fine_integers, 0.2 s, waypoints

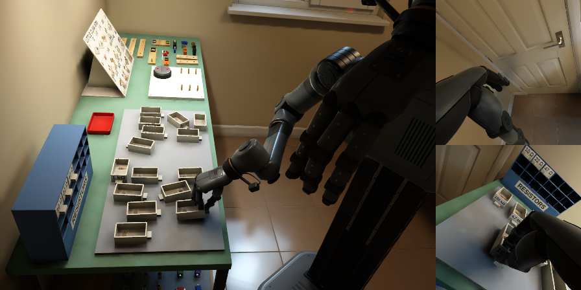R 436 -315 50, 8 -5 -100, 84 -54 10, 0, tips 16 36 124, 24 54 125, 6 53 125, -13 41 67. L 603 60 581, 0 0 -100, -100 0 0, 96, tips 17 13 122, 29 -106 123, 6 -107 125, -18 -107 121. Camera 923 182 812, -57 -55 -61, -75 65 11
43636,-31516,4995,26828,14606,762,40,1635,3648,12397,2406,5377,12530,560,5298,12531,-1313,4052,6666,60270,5992,58104,22208,-22209,-5,9600,1691,1266,12195,2906,-10598,12349,560,-10690,12459,-1799,-10701,12100

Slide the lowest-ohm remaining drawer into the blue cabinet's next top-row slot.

45397,-33422,8601,26754,14575,777,0,2039,6156,11189,2306,4074,11870,560,4099,11721,-1313,4052,6415,60307,5969,58087,22208,-22208,-11,9600,1691,1266,12195,2906,-10598,12349,560,-10690,12459,-1799,-10701,12100
